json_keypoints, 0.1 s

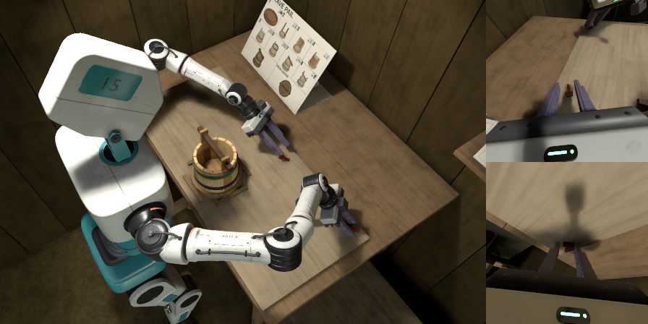R 621 -399 30, 40 -42 -82, 73 69 0, 37. L 599 -37 70, 33 -66 -67, -89 -46 1, 37. Base. Camera 2 -705 1299, 30 47 -83, 84 -54 0
{"right": {"points": [573.1, -348.3, 128.3, 600.2, -418.0, 30.3, 641.3, -379.1, 30.3]}, "left": {"points": [558.8, 42.4, 150.4, 573.6, -50.1, 70.2, 624.2, -24.1, 69.8]}, "base": [0.0, 0.0, 0.000]}

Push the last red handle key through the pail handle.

{"right": {"points": [573.0, -348.3, 128.3, 613.5, -405.4, 30.3, 628.0, -391.7, 30.3]}, "left": {"points": [558.7, 42.5, 150.3, 573.5, -50.0, 70.1, 624.2, -24.1, 69.7]}}
